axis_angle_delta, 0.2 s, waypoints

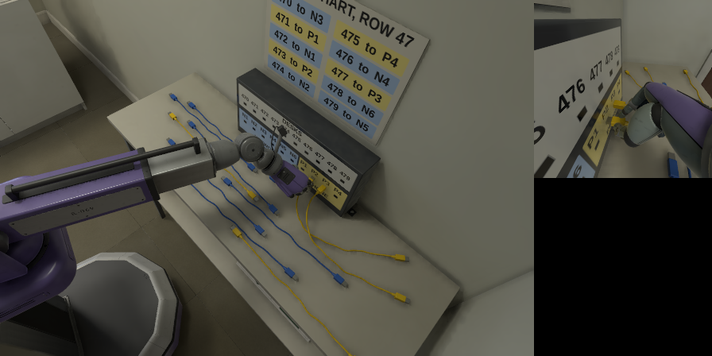R 794 -183 83, 61 7 -79, 13 -99 1, 0, tips 14 36 121, 16 60 122, 7 32 70, -7 29 64, -17 31 56. Base. Camera 379 -552 873, 33 46 -82, 85 -52 5

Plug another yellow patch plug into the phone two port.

position: 0.3 0.4 -0.1; gripper: 0.1; thumb: 0.6 2.9 -1.6; index: 0.6 -3.0 -1.3; middle: 0.0 0.0 0.0; ring: 0.0 0.0 -0.1; little: 0.1 0.0 0.1
base: 0.0 0.0 0.0
